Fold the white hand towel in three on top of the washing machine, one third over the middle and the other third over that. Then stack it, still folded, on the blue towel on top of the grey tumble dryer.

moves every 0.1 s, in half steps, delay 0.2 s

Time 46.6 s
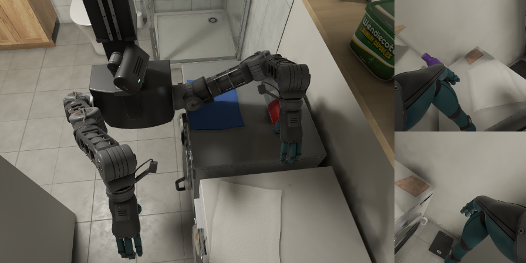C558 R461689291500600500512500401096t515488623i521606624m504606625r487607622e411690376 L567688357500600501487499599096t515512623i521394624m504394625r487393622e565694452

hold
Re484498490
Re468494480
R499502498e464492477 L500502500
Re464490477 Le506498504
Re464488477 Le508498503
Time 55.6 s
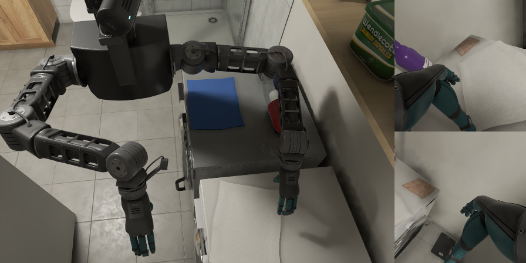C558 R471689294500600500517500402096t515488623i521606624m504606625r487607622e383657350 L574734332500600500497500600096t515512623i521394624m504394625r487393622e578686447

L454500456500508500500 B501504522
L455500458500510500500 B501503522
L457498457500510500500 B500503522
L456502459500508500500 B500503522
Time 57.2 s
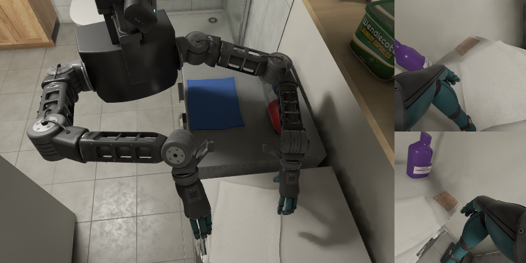C558 R502689303500600500535500406096t515488623i521606624m504606625r487607622e405657343 L574735332500600500497500600096t515512623i521394624m504394625r487393622e579693446

R507516514500502500500t500508501i500493501m500492500r500492500 L503500501500502500500t500492501i500507501m500508500r500508500
R517532530500506500500t500512501i500488501m500488500r500488500 L503500501500506500500t500489501i500512501m500512500r500512500
R524544544500508500500t500513501i500486501m500488500r500488500 L504504505500510500500t500487501i500514501m500512500r500512500
R527550551498510501500t500512500i500489500m500488500r500488500 L504506505497510499500t500488500i500511500m500512500r500512500
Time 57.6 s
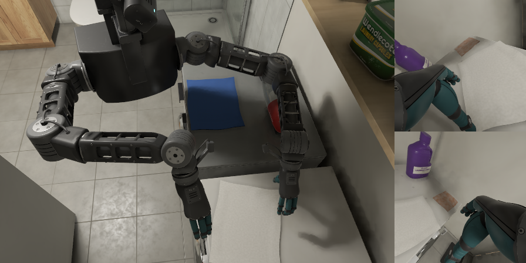C558 R503691305500600500534500406093t515493624i521601625m504602625r488602622e406658343 L575735332500600500498500600094t515507624i521399625m504398625r488398622e579693446

R533560559498512501500t500512500i500489500m500488500r500488500 L505506506497512499500t500488500i500511500m500512500r500512500
R539566566500514500500t500511500i500490500m500489500r500489500 L507508510498514501500t500489500i500510500m500511500r500511500
R539570566498514501500t500512500i500495500m500497500r500495500 L508508512500514500500t500488500i500505500m500503500r500506500
R541572567497514499500t500503500i500497500m500496500r500497500 L505506511499514498500t500497500i500503500m500503500r500503500
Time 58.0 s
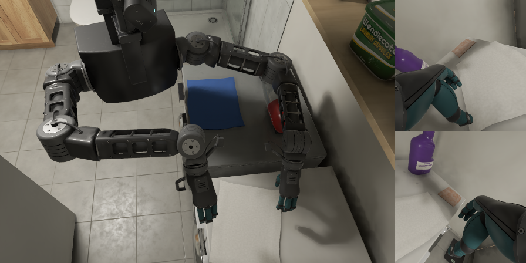C558 R510703317500600499526499403061t515509624i521585626m504586625r488586622e413661345 L576736333500600499507501600062t515492624i521415626m504415625r488414622e579694448

R543572566497514499500t501511499i500493499m500495499e558552518 L503506512497516499500t501489499i500507499m500505499
R544570563500514500500t502524495i500484498m500490499e562560523 L503508514498516501500t502476495i500516498m500510499
R546570562500514500500t500497500i500501500m500500501e562548532 L502508517500514500500t500503500i500499500m500501500
R544568559498512501500t499488501m500503501e562556536 L502508517500514500500m500497501
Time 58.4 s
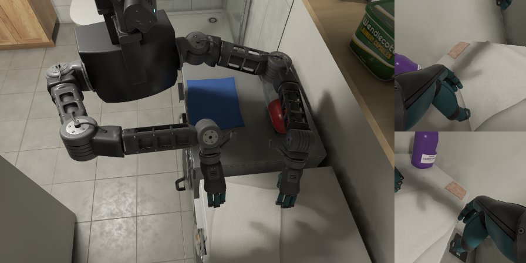C558 R519719331500600498515498401043t516520624i521577625m504579625r488581622e426671349 L577737336500600498519502598044t516480624i521423625m504421625r488419622e579694450

R541566556498512501500e557558539 L502512517498514501500
R538562550497512499500 L501514515497514499500m500498500
R531558536497510499500 L499516512499510498500
R523554524500506500500e528550531 L495518507500506500500
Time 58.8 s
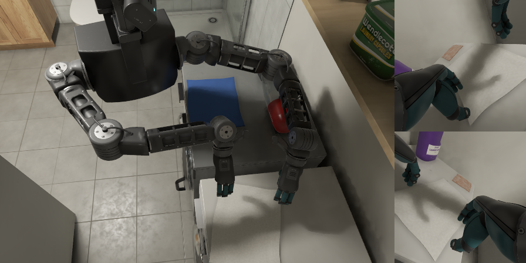C558 R529733344499600497505497400050t515514624i521580625m504580626r488581622e439681358 L577740340499600497529503596051t515485624i521420625m504420626r488419622e580694453

R512544512 L497524504
R504536505 L499528503
R502524499 L500526500
R500520500 L500522500
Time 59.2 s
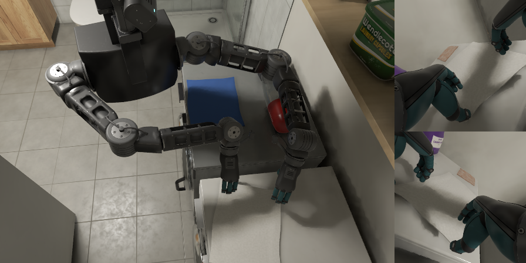C558 R533744348499600497501497400052t515513624i521580625m504580626r488581622e443689363 L576744341500600496533503594052t515486624i521420625m504420625r488419622e579696454

R500512500
R500504500
hold
L500500500
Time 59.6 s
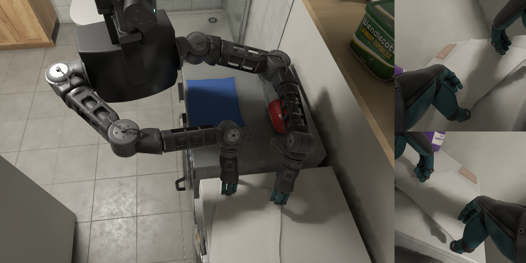C558 R533748348499600497501497400052t515513624i521580625m504580626r488581622e443690363 L576748341500600497533503594052t515486624i521420625m504420625r488419622e579696454

L500502500
R502508495 L504512498
R503518492499498498500 L504520498500498500500
R502522495 L501522497
